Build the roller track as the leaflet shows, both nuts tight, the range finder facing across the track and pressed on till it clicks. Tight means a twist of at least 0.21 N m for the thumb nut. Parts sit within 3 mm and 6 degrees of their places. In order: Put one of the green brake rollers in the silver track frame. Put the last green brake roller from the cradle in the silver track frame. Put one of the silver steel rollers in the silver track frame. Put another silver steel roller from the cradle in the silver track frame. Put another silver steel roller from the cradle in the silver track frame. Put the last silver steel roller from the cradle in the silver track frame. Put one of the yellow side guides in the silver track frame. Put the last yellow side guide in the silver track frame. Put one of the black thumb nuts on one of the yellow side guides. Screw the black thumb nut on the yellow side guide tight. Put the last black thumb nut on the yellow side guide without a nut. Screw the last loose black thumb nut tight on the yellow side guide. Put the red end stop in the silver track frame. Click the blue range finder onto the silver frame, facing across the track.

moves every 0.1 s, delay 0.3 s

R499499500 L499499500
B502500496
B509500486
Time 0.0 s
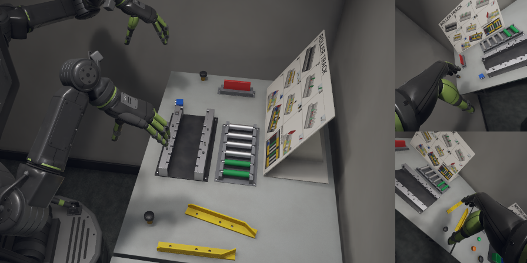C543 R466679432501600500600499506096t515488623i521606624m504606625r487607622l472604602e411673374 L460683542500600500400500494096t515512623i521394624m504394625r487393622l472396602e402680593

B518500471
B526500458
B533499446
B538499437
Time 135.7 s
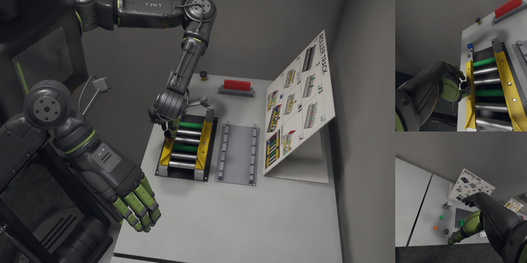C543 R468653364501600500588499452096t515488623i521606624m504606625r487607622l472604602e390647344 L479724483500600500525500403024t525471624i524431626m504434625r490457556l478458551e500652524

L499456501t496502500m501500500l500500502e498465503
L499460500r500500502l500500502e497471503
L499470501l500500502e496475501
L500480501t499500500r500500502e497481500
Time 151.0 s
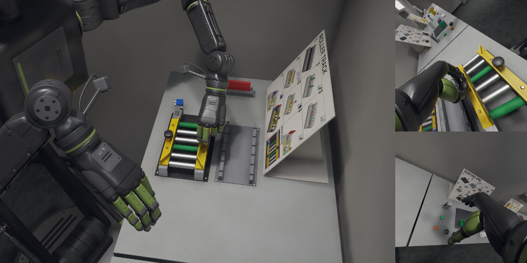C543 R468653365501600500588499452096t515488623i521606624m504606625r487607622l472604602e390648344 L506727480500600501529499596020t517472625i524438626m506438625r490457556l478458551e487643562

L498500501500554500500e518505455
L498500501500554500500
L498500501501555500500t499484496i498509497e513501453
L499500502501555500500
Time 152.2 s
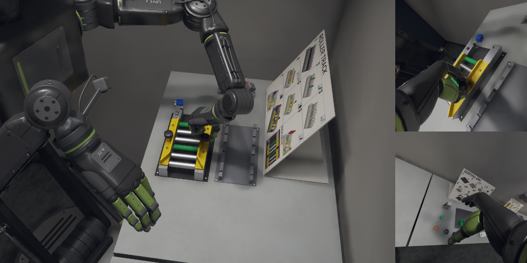C543 R467653364501600500588499452096t515488623i521606624m504606625r487607622l472604602e390647344 L506726480499600500582500443020t516473625i524438626m506438625r490457556l478458551e500648525

L501499501501485499500t500501500i500499500m500499500e500500503
L502498501501471499500t500503500i500497500m500497500
L501498501500458499500t501504500i500496500m500496500
L500498501500449500500t500507500i500490500m500493500r500501502l500500501e494502533
L500498501500446500500t499504500m500493500r500502506l501502505
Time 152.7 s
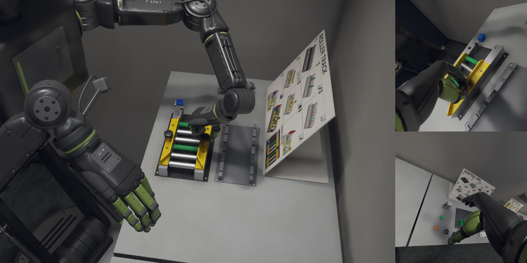C543 R467653364501600500588499452096t515488623i521606624m504606625r487607622l472604602e390647344 L506726480500600500587501451022t516473625i524437626m506437625r490457556l478458551e500648526

L500499502500445499500i500495500m500495500r500501504l501501503e488498542
L498499502500445499500t499499500i499500500m500499500r500502506l501502505
L498498501500446500500t500499500r500501505l501501504
L498499501500446500500r500502503e479493541
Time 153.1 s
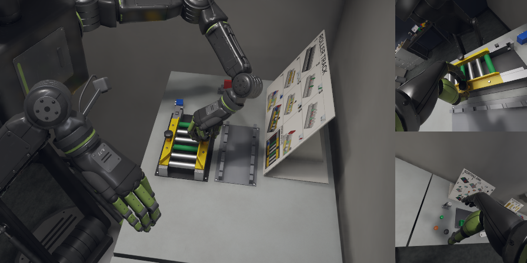C543 R468653364501600500588499452096t515488623i521606624m504606625r487607622l472604602e390647344 L507726480500600501598500520036t516479625i524428626m506429625r490458558l478459553e497649539

L498499500500448499500r500500502l500500502
L498498500500458499500e486488523
L498498500500469499500
L499499499500474499500
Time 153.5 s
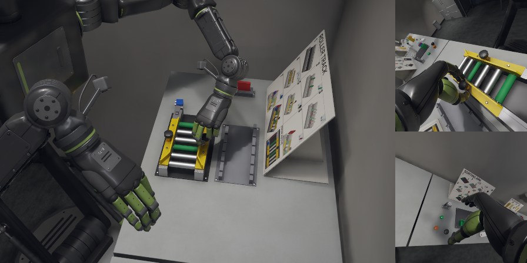C543 R467653365501600500588499452096t515488623i521606624m504606625r487607622l472604602e390647344 L507726480499600501552499585036t515479625i523428626m506428625r490460565l479461558e489647558

L498500499500474500500
L498499500500475500500e495499508
L497498500500475500500
Re501500501 L498499500500475500500e493512508
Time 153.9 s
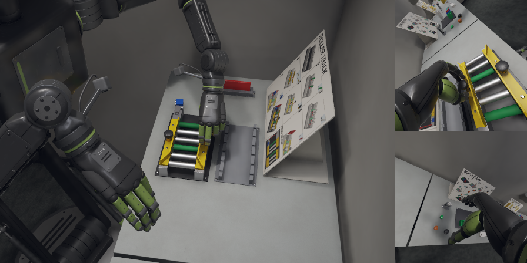C543 R467653364501600500588499452096t515488623i521606624m504606625r487607622l472604602e390647344 L506726480500600501502499600036t515479625i523428626m506428625r490460566l478461559e484643565

L499499500500475499500
L500500500501472499500e495518505
L500499499500466499500e497523501
L500499500500460499500
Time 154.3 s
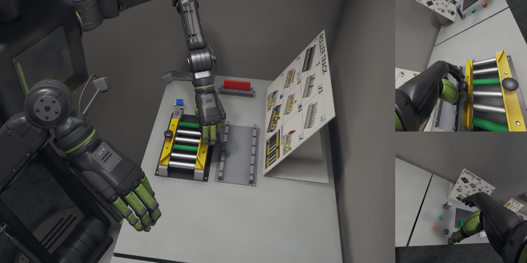C543 R467653364501600500588499452096t515488623i521606624m504606625r487607622l472604602e390647344 L506726480499600501465499594036t515479625i523428626m506428625r490460566l478461559e481644569

L500498499500460499500
L500498499500462499500
L499499499500473499500
L499499500500488500500
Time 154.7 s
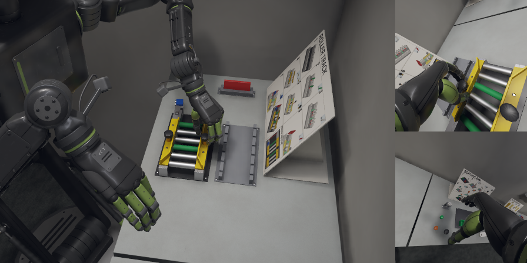C543 R468653365501600500588499452096t515488623i521606624m504606625r487607622l472604602e390647344 L506726480499600501425499566036t515479625i523428626m506428625r490460566l478461559e480653569

L499499500501497500500
hold
hold
hold
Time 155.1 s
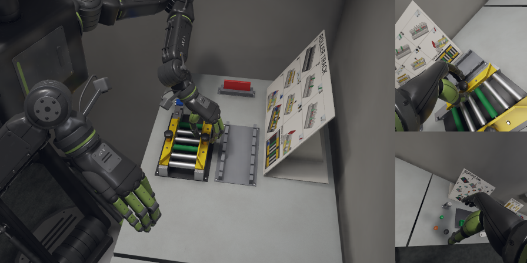C543 R468653364501600500588499452096t515488623i521606624m504606625r487607622l472604602e390647344 L506726480500600499405500532036t515479625i523428626m506428625r490460566l478461559e484657563

hold
hold
L499500500
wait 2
Lt500498500i500503500m500501500
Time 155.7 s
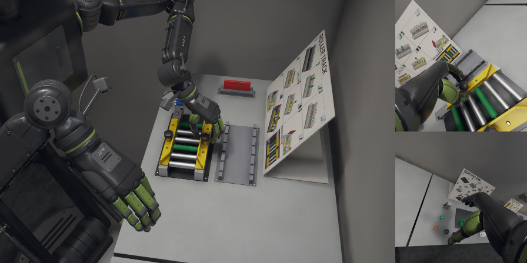C543 R467653364501600500588499452096t515488623i521606624m504606625r487607622l472604602e390647344 L506726480500600500405500531036t515479625i523428626m506428625r490460566l478461559e485658562

Lt500494500i500507500m500505500
Li500507500m500505500
Lt500495500i500507500m500505500
Lt500495500i500507499m500505500
Lt500500499i500502499m500505500
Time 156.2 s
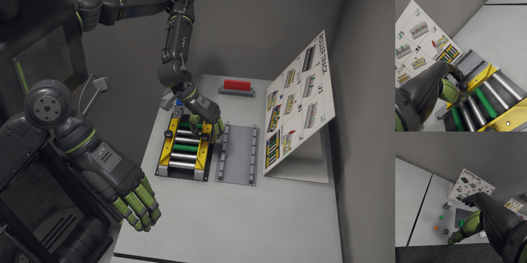C543 R467653364501600500588499452096t515488623i521606624m504606625r487607622l472604602e390647344 L506726480500600500405500531032t515476625i523431626m506429625r490460566l478461559e485658562

Lt500499500i500504499m500501500
L498499500500510500500t500493498i499506498m500502498
L497499500500524501500t501487497i499509498m500504498r500500497l501500497
L497498501499533501500i499507498
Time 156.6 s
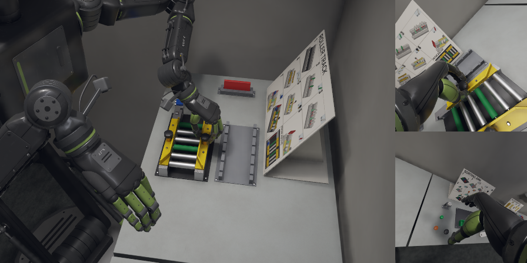C543 R468653364501600500588499452096t515488623i521606624m504606625r487607622l472604602e390647344 L506726480500600500405500531024t515474625i524435626m507435626r490460566l478461559e485658562

L498498501499537500500t501488497i499508498m500506498r500500497
L498499501499538500500t501487496i499509497m499507497r500500497l501500498e493485511
L498499501499535501500t501486496i498510497m499508497l501500498
L498498501499531501500r500500497l500500498
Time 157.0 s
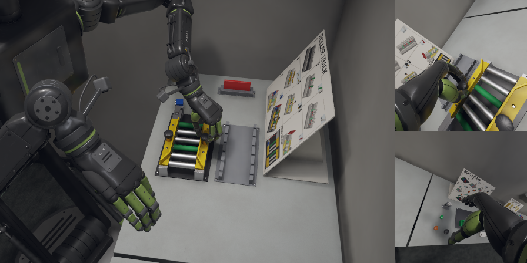C543 R468653364501600500588499452096t515488623i521606624m504606625r487607622l472604602e390647344 L506726480500600501423499564021t515471624i524436626m507434625r490460563l479461557e481655567

L498498501500529500500r500500497l500500498
L499498501500529500500l500500498
L499498501499529500500
L499498501499529500500r500499498l500499498
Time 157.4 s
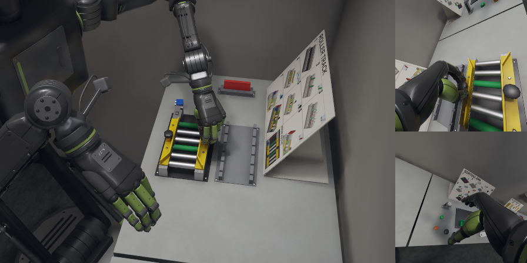C543 R468653364501600500588499452096t515488623i521606624m504606625r487607622l472604602e390647344 L506726480499600501463499593020t515471624i524436626m506435625r490460560l479461554e479649571

L499498500500530500500e511499487
L499498500500532500500
L499498500500541501500t500489497i499509498m501506498r500499499l500499499
L500498500500549501500t500491498i499508498m501505498
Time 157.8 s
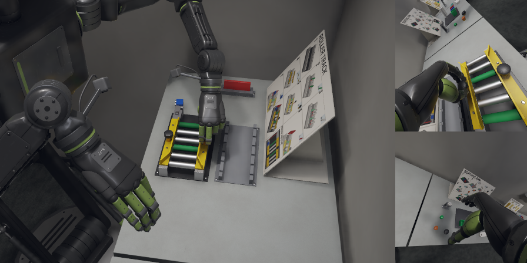C543 R467653364501600500588499452096t515488623i521606624m504606625r487607622l472604602e390647344 L506726480500600500506500600020t516471624i524436626m506435625r490460558l479460552e482648568

L500498500499553500500t500490498r499499499e522507461
L500498500499555500500t500490498i499507498r499498499l500499500
L500498500500555500500t500488497i499508498
L500499500500555500500t500487497m500506498e516502453
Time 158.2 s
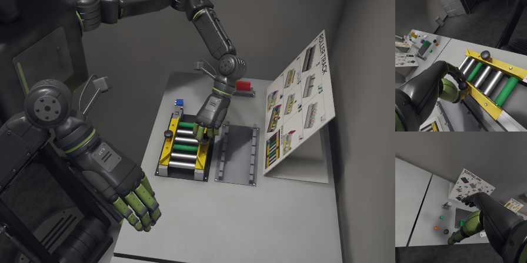C543 R468653364501600500588499452096t515488623i521606624m504606625r487607622l472604602e390647344 L506726480500600501564500577021t516471624i524437626m506435625r490459556l478459551e489651558

L500499500500556500500t500485495i498509497
L500498500500554499500t500485496e510496459
L499499500500547499500m499507497
L499498499500538499500t500486496
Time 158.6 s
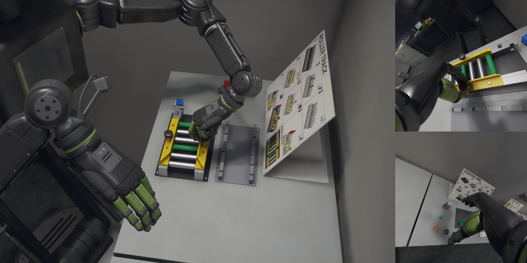C543 R468653364501600500588499452096t515488623i521606624m504606625r487607622l472604602e390647344 L506726480499600500600501505020t516471625i524437626m507435625r490457556l478458551e497653540

L499498500500522500500
hold
L499499500501501499500
Lt499488497i499508498m500505498
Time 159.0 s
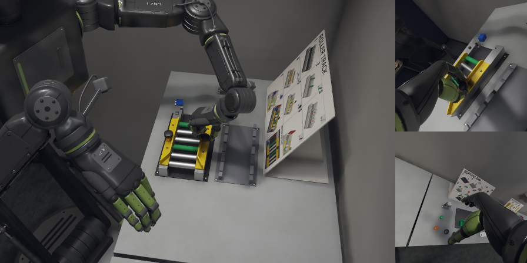C543 R468653364501600500588499452096t515488623i521606624m504606625r487607622l472604602e390647344 L506726480499600500583501444020t516471624i524437626m506436625r490457556l478458551e500652527

L499498500t499493498i499505499m500503499
Lt500497500i500502500m500501500
L499499500500496500500t500501500i500499500m500499500
L499499500500484500500t500503500i500497500m500497500
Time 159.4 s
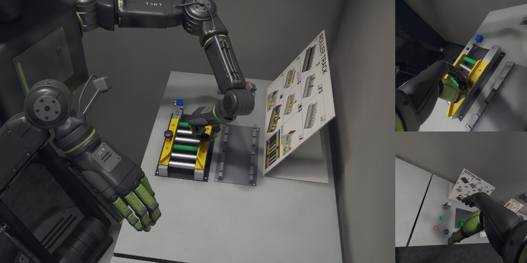C543 R467653364501600500588499452096t515488623i521606624m504606625r487607622l472604602e390647344 L506726480500600501582501442020t516471624i524437626m506436625r490457556l478458551e500652526

L499499501500471499500t500505499i499495499m500495499e498501514
L500499502500459499500t499507500i499491499m500493500r500502504l501502503
L500499502500450500500t499504500i500493499m500496500r500501504l501503504e493501533
L499500502500446500500i500497500r500502507l500501504
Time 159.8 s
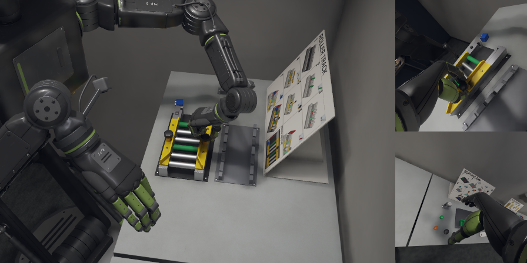C543 R467653364501600500588499452096t515488623i521606624m504606625r487607622l472604602e390647344 L506726479500600501590501456026t516474625i524434626m506433625r490457556l478458551e499652527

L498499502500445499500r500500504l500501502
L498499502500445499500r500500503l500500502e483496545
L498499501500445500500i500501500r500500502
L498499501500444500500r500500502l501500502
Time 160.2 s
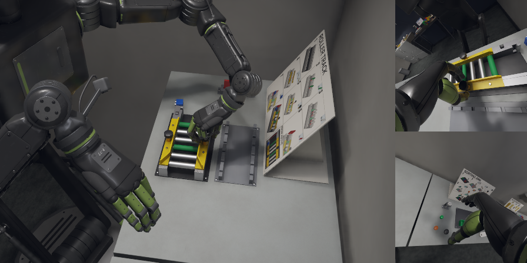C543 R467653364501600500588499452096t515488623i521606624m504606625r487607622l472604602e390647344 L506726480500600501596500529036t515479624i524427625m506428625r490459562l478460555e496653540

L498499501500446499500r500500502e479489536
L498499500499456499500l500500502
L498499499499466499500r500501501l500500502
L498499500500470499500r500501501
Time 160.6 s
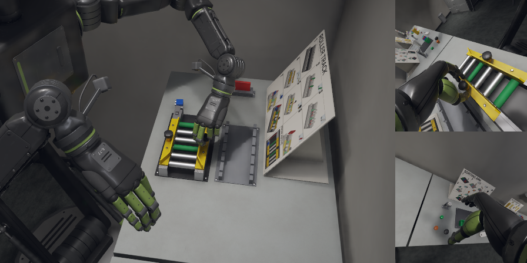C543 R467653364501600500588499452096t515488623i521606624m504606625r487607622l472604602e390647344 L506726480499600502543499590036t515479624i524428626m506428625r490459564l478461557e488651559

L498499500500472500500
L498499500500472500500
L498499499500472500500e494507506
L498499499500472500500
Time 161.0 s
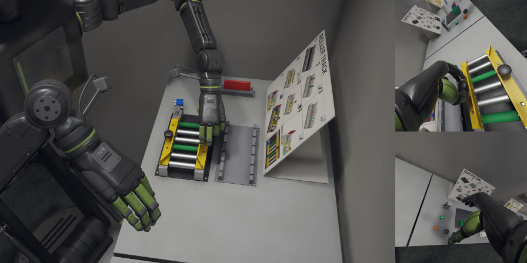C543 R468653364501600500588499452096t515488623i521606624m504606625r487607622l472604602e390647344 L506726480500600501492499600036t515479624i524428626m506428625r490460566l478461559e482647568

L499499500501471500500e495518503
L500499500501465499500
L500500500500460499500e501525493
L501498498499460498500
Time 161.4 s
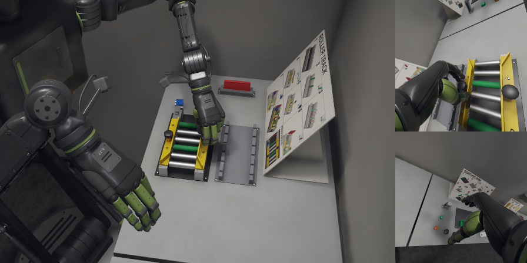C543 R467653365501600500588499452096t515488623i521606624m504606625r487607622l472604602e390647344 L505726480499600501452499588036t515479624i524428626m506428625r490460566l478461559e480649570

L500499499500461499500
L500498499501472499500
L499499500501488500500
hold
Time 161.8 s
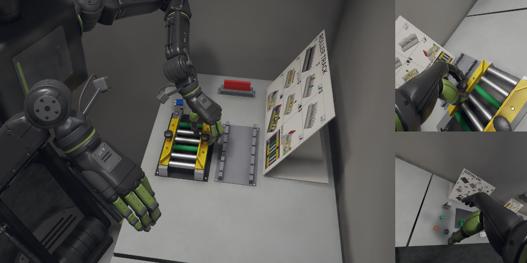C543 R467653364501600500588499452096t515488623i521606624m504606625r487607622l472604602e390647344 L506726480500600500412500548036t515479624i524428626m506428625r490460566l478461559e480659568

hold
Lt500498500i500502500
Lt500495500i500505500m501504500
Lt500495500i500505500
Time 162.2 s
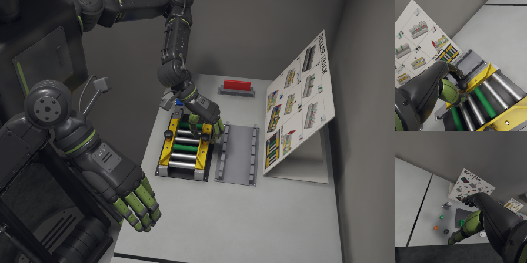C543 R468653364501600500588499452096t515488623i521606624m504606625r487607622l472604602e390647344 L506726480500600500405500531036t515479624i524428626m506428625r490460566l478461559e482663564

Lt500495500i500506500m500504500
Lt500496500i500506500m500505500
Lt500496500i500503500
Lt499496500i500500499m500499500
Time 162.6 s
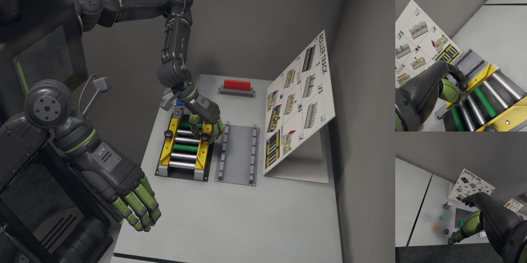C543 R467653364501600500588499452096t515488623i521606624m504606625r487607622l472604602e390647344 L506726480500600500405500531027t515474624i524433626m507432625r490460566l478461559e482663564

Lt500496499i499504499m500502499
Lt500491497i499507498m500505498r500500497l501500498
Lt501487496i499510498m499508497
Lr500500497l501500497
L499499501500509500500t501487496r500500497
L499498501500524500500m500507498l501500498
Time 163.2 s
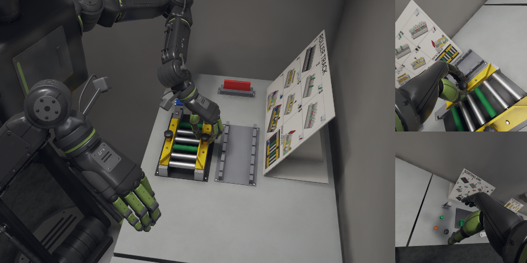C543 R467653364501600500588499452096t515488623i521606624m504606625r487607622l472604602e390647344 L506726480500600500405500532022t515471624i524435626m507433625r490460565l479461559e482663563

L499498502500535500500r500500497l500500498
L498499502499540500500l500500498e491479516
L498499501499541501500r500499497l500500498e498475508
L499498501499537501500e502478502
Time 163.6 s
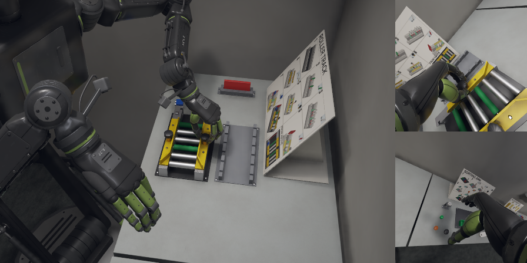C543 R468653364501600500588499452096t515488623i521606624m504606625r487607622l472604602e390647344 L506726480500600501412499547020t516470624i524436626m506434625r490460562l479461556e481660566

L499498501499531500500t500488497r500499498l500499498e504483498
L499499501499528500500
L499499501500528500500i498509497r500499498
L500499501500529500500
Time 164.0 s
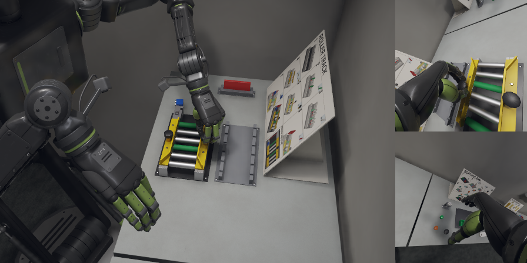C543 R468653364501600500588499452096t515488623i521606624m504606625r487607622l472604602e390647344 L506726480499600501452499588020t516470624i524436626m506434625r490459559l479461553e479651571

L500499501500530500500t500492498i499506498m500505498r500499499l500499499
L500498501499530500500i499507498r499499499e511501486
L500498501499534500500t500489497i498508498m500506498l500499499
L500498500500544500500t499490497i498507498r500499499
